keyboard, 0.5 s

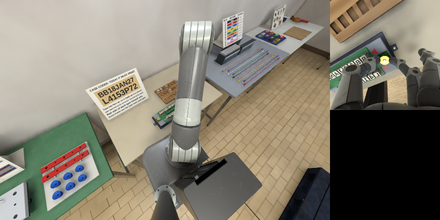R 164 800 585, 0 100 0, 100 0 9, 22, tips 0 -25 175, 30 96 175, 0 21 177, -30 96 175. Base. Camera 872, 0 85 53, 100 0 0

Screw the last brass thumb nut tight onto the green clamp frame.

> s1 e60 x22 thumb 0 -4 3 index 0 -2 1 middle 0 7 5 ring 0 -1 1
